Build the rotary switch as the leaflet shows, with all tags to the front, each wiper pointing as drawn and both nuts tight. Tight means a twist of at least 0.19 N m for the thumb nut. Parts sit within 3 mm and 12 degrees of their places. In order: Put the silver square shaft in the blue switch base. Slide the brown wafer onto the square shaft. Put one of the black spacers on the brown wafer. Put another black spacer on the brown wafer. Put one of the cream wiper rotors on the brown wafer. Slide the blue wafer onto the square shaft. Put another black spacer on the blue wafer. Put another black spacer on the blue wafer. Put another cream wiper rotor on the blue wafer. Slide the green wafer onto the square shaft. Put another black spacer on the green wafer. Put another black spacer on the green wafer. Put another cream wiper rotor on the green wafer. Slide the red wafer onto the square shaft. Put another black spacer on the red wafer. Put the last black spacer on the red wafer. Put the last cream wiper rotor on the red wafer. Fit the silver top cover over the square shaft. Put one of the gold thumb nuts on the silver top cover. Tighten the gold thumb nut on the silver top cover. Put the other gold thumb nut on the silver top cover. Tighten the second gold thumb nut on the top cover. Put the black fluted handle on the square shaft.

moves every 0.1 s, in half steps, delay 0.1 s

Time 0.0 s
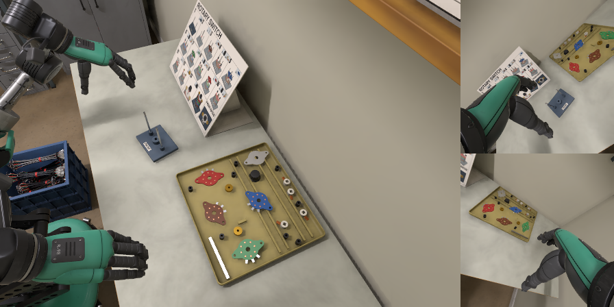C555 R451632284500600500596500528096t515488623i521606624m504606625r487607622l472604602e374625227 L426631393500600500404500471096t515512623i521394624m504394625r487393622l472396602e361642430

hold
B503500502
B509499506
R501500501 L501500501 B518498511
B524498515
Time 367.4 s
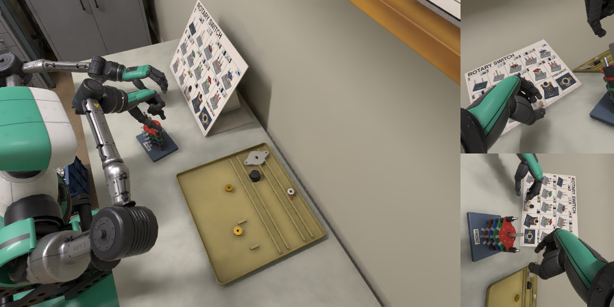C555 R454661391555583487522501597014t515527625i515567626m506543574r490540566l479539559e456634298 L443683444564575484424563486020t515470624i521436625m504435625r488435622l473433609e310674459

R535498484500470503500
R541500481500476503500
R552504478500480503500
R563508474500482503500
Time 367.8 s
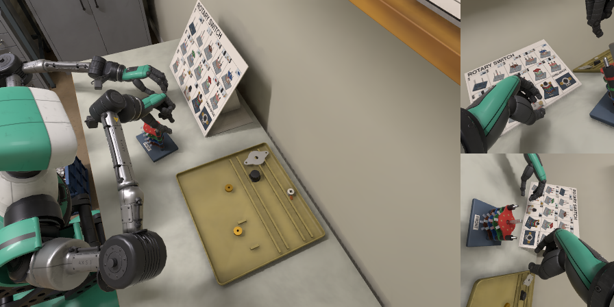C555 R462661388555584498502501600014t515527625i515567626m506543574r490540566l479539559e460642288 L443683444564575484424563486020t515470624i521436625m504435625r488435622l473433609e310674459

R570512473500484503500e506534453
R574516469500486503500
R580520466500486503500
R591524465501484501500
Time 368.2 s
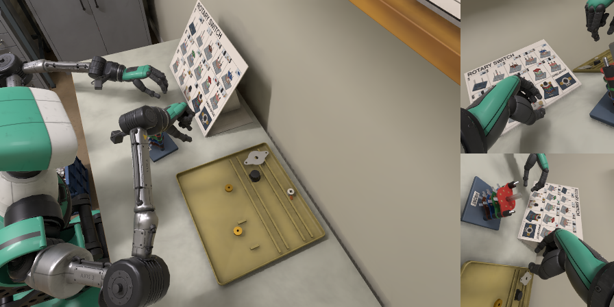C555 R477664382553585504491501600014t515527625i515567626m506543574r490540566l479539559e461650279 L443683444564575484424563486020t515470624i521436625m504435625r488435622l473433609e310674459

R597526465500484500500
R595528467499484501500
R591528468500484503500e501526484
R593528464501484501500
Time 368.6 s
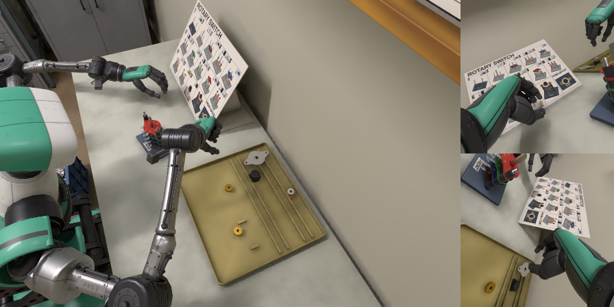C555 R497670375551585510479501598014t515527625i515567626m506543574r490540566l479539559e462658272 L443683444564575484423563486020t515470624i521436625m504435625r488435622l473433609e310674459

R594526462500486500500
R598528461499486501500
R595528464499486501500
R590528467500486500500
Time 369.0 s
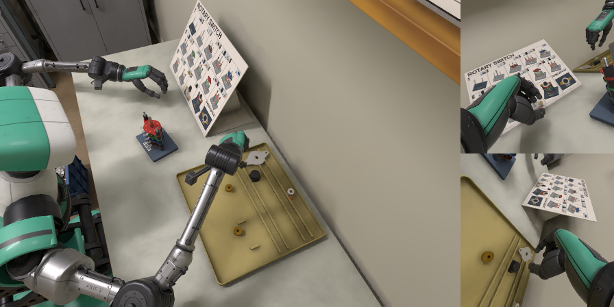C555 R517676368548586515469500595014t515527625i515567626m506543574r490540566l479539559e463663272 L443683444564575484423563486020t515470624i521436625m504435625r488435622l473433609e310674459

R583528468500488500500
R580524468500492500500
R579526470500494500500
R579526473500494500500
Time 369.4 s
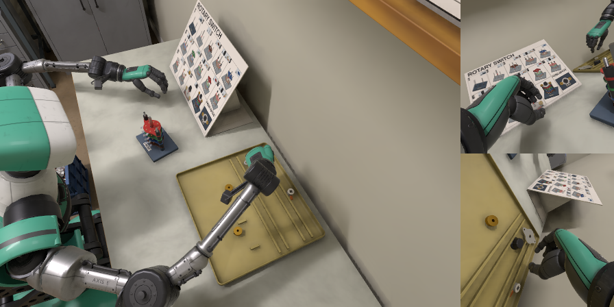C555 R534682361546587519462500592014t515527625i515567626m506543574r490540566l479539559e465667278 L443683444564575484423563486020t515470624i521436625m504435625r488435622l473433609e310674459

R574528477499494499500
R566526480499496499500
R551522482499496499500
R535514484
